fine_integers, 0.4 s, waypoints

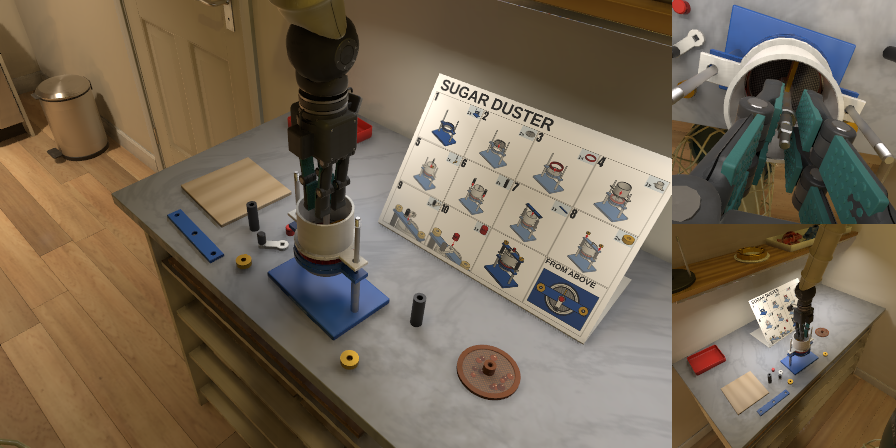R 530 -433 200, 0 0 -100, -51 -86 0, 13. Base. Camera -46 -654 680, 72 25 -65, 33 -94 0
53046,-43255,20041,-30294,8315,39,1343,0,0,0

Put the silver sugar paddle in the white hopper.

53002,-43093,18951,-30226,8275,131,700,5,11,6
